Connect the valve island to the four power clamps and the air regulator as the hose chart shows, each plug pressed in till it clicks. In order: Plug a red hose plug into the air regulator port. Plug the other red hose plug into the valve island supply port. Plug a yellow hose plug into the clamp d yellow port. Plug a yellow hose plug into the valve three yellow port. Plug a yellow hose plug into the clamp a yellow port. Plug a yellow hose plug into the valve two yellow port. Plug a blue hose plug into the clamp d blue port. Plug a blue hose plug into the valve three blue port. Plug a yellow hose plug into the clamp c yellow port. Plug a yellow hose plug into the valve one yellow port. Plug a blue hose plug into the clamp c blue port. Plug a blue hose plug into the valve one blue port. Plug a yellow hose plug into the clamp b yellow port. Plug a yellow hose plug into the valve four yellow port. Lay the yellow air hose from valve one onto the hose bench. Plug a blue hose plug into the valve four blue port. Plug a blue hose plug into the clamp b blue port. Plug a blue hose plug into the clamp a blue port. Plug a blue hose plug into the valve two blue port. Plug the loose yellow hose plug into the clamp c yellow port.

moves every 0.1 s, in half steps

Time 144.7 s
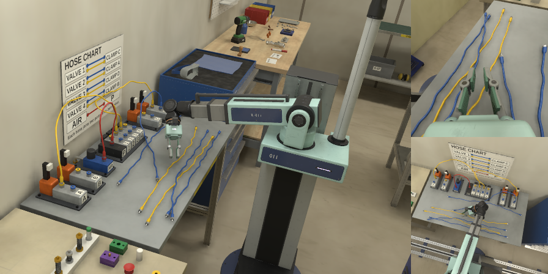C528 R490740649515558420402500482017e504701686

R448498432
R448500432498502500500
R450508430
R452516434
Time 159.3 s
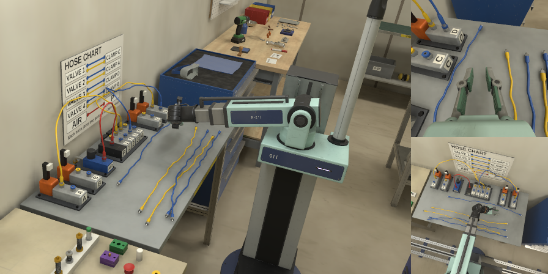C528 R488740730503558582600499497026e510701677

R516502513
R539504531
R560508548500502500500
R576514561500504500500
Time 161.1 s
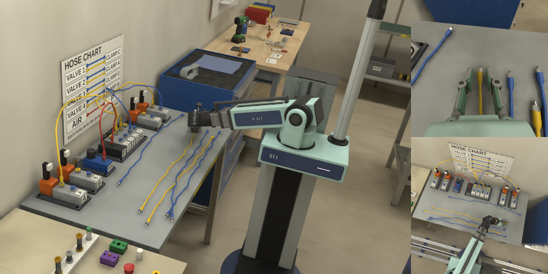C528 R513754752506557582600500493026e530712694

hold
hold
hold
hold
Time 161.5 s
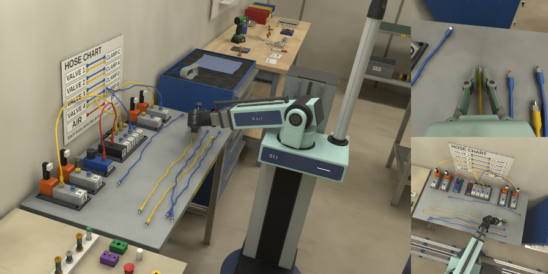C528 R513754752506558582600500493011e530712694

hold
R500496500
R500488500500502500500
R498466500496506500500
R496432500490514500500
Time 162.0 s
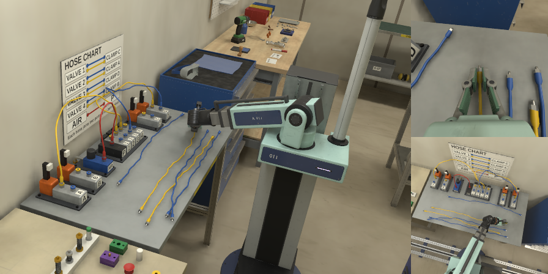C528 R513752752507558581600500492011e529710694

R494398498480522503500
R490376496472532505500
R486368494466538507500
R480370493464542509500
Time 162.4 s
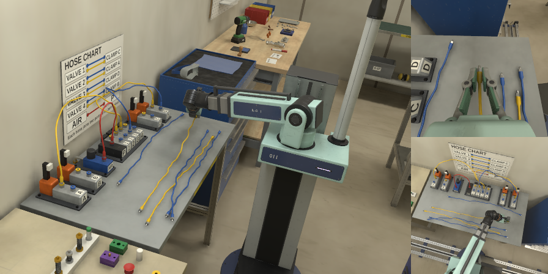C528 R511734751517569570597500476011e523691699

R478378493462546513500
R476390493462546515500
R474402493463546517500
R472412493465546519500
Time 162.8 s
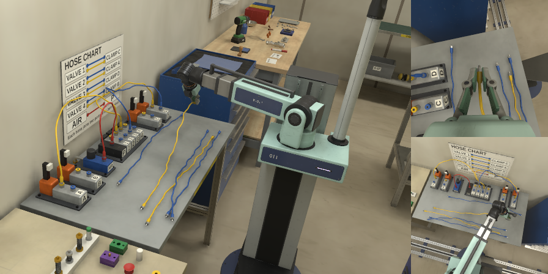C528 R507715750526584548588500452011e514668709

R468422491465548523500
R466432491467548525500
R464442493469546527500
R460450491471546529500
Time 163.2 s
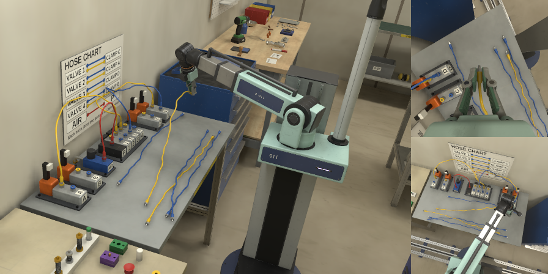C528 R502703748523594524572500431011e509653720

R458458491473546531500
R456466491475546533500
R456472491477546535500
R454480492479546537500
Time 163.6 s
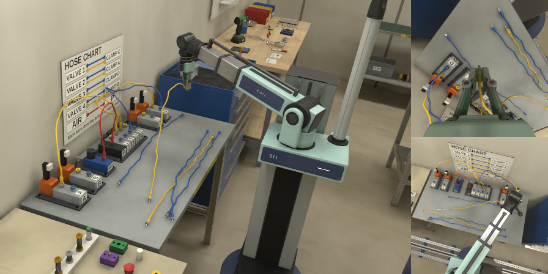C528 R495697747509599506551501414011e509645729

R452486492481546539500
R450492492485546539500
R450500492487546540500
R448506490489546540500
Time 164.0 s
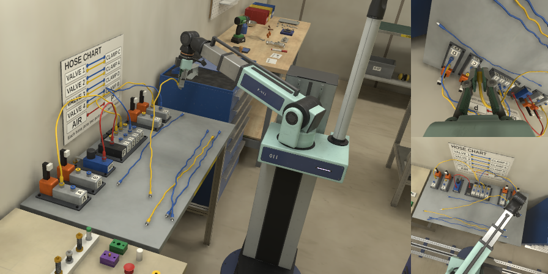C528 R486695746487599497526501404011e513644732

R448514492491546542500
R448520494495546542500
R448528494499546542500
R446536494501546542500
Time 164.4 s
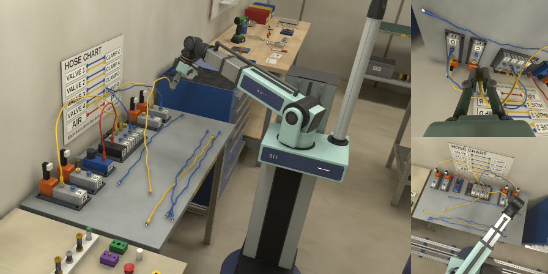C528 R478698744464593500500500400011e517649728

R444554498503544540500
R440580502505540538500
R434604508507532530500
R428624514507522520500
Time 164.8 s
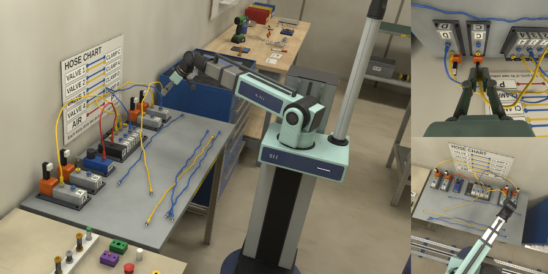C528 R468710744446583513476500403011e518664722

R421624521504512510500
R415610525
R417584525
R429556520
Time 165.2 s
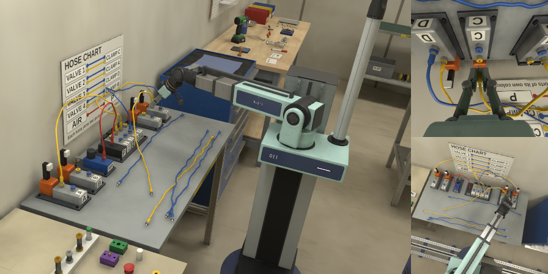C528 R454728748444581517471500404011e507681724

R446534516
R466518509
R482508507500500502500
hold
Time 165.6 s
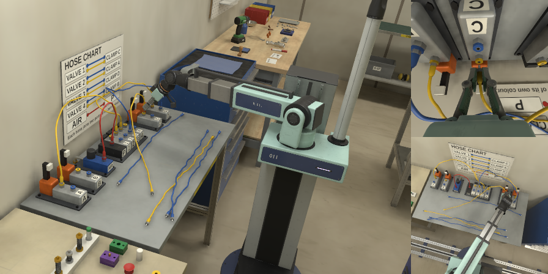C528 R447732750444581517471500404011e500684726

hold
hold
hold
hold
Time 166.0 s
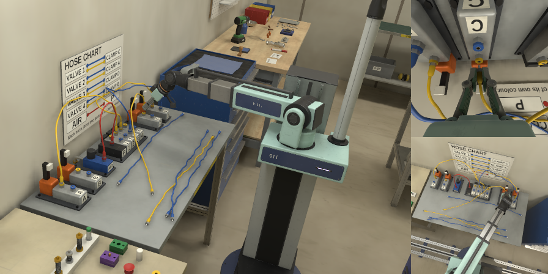C528 R447733750443580517471500404011e500685727

hold
hold
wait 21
R500502500500500498500
R500504500
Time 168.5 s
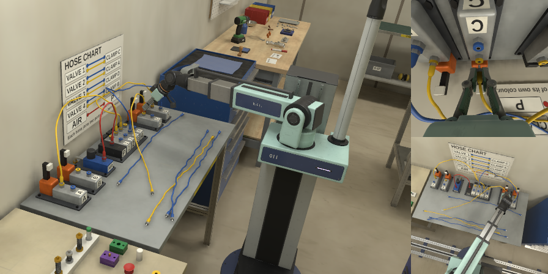C528 R447733750443581517471500404011e500685727

R500508500498500496500
R498514500498500494500
R498518500498500492500
R498520500498500492500
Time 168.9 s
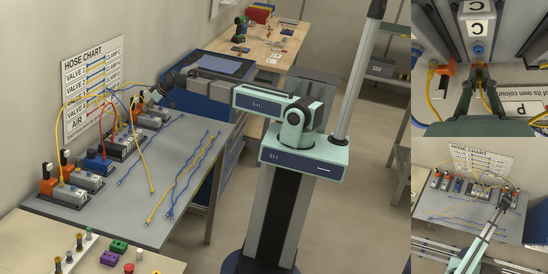C528 R446735750446583516471500404011e498685727

R500522500498500494500
R500524500498500494500
R500528500
R500530500498500494500
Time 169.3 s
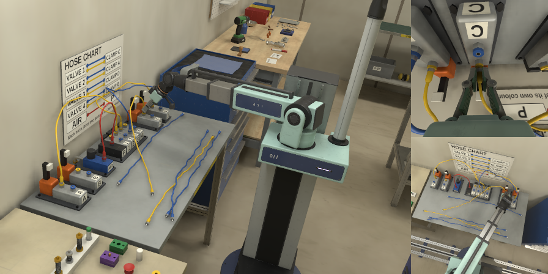C528 R446736750447583516471500404011e497687728

R500532500
hold
R500526500500500498500
R500524500500500500500
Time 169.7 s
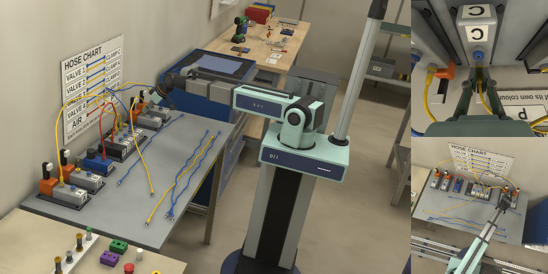C528 R447737750446583517471500404011e497688727

R500524500500500502500
R500522500500500502500
R500516500
R500506500500500500500
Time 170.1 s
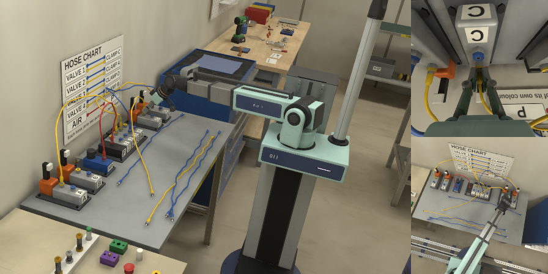C528 R447738750443581517471500404011e499689727

R500500500
R500496500500500500500
R500494500
hold
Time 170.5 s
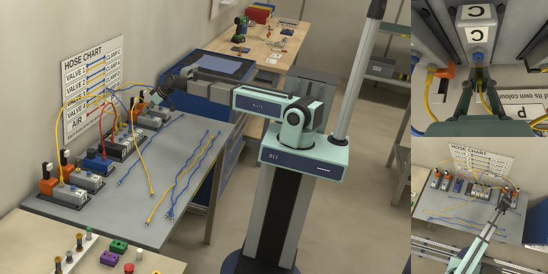C528 R447737750444581517471500404011e499689727

hold
hold
hold
hold
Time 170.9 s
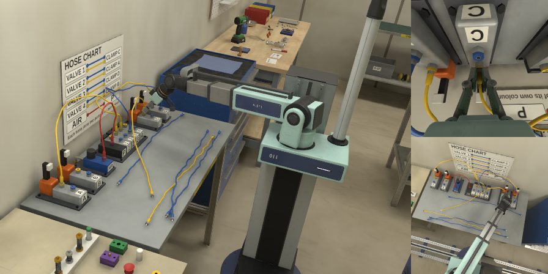C528 R447737750444581517471500404011e499688727

hold
hold
hold
hold
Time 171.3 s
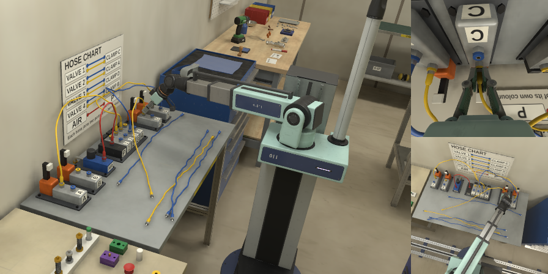C528 R447737750444581517471500404011e499688727

hold
hold
hold
hold
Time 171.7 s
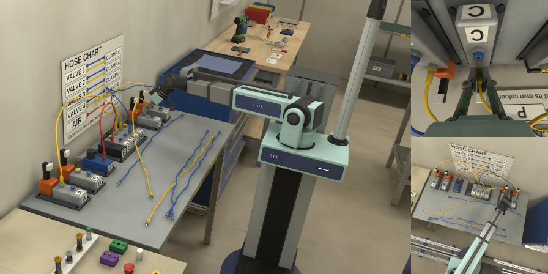C528 R447737750444581517471500404011e499688727

hold
hold
hold
hold
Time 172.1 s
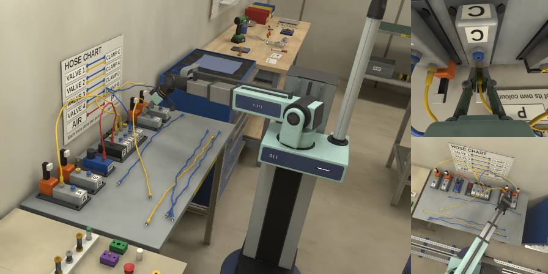C528 R447737750444581517471500404011e499688727

hold
hold
hold
hold
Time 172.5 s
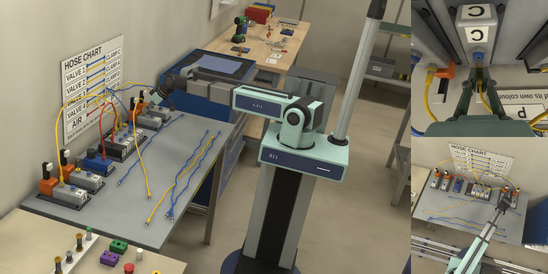C528 R447737750444581517471500404011e499688727

hold
hold
hold
hold
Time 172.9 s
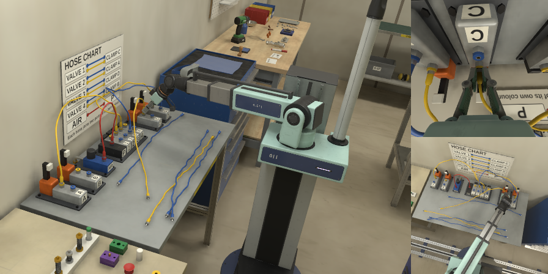C528 R447737750444581517471500404011e499688727

hold
hold
hold
hold
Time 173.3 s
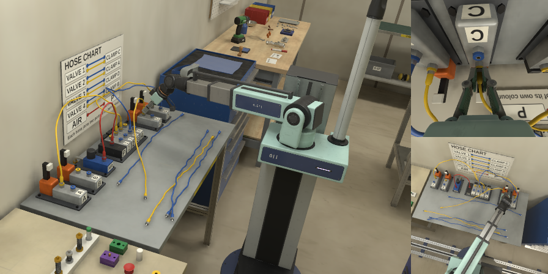C528 R447737750444581517471500404011e499688727

hold
hold
hold
hold
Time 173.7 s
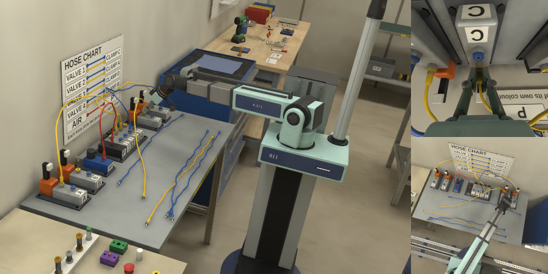C528 R447737750444581517471500404011e499688727

hold
hold
hold
hold
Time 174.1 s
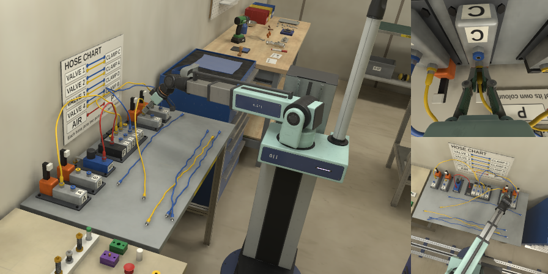C528 R447737750444581517471500404011e499688727

hold
R500494500500500502515
hold
hold
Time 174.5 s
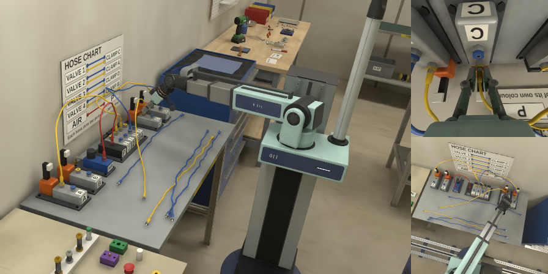C528 R446737750444581517471500404024e499688727

hold
R502500498
R506494498
R516480495
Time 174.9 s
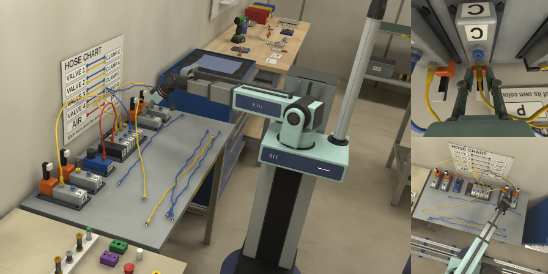C528 R447736750443581517471500404026e499688726

R534454489500502496500
R553426478498508490500
R571398466493514482500
R580384451489522474500
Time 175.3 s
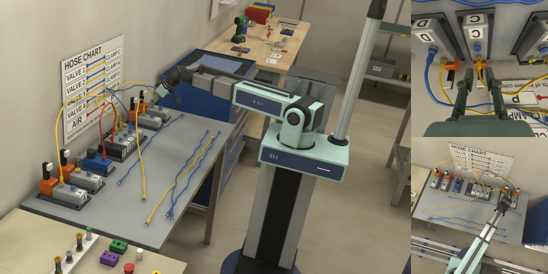C528 R456723746449584518466500406026e505678723

R582382435485528466500
R579386415483532461500
R573398396481534459500
R566410380477536459500
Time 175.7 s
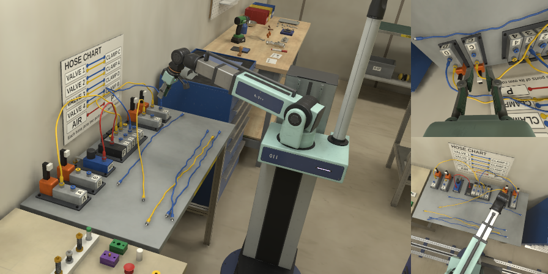C528 R469705732471594516450500413026e507657712

R557426364475536459500
R549440352473536461500
R543454342471536463500
R537468337471536467500
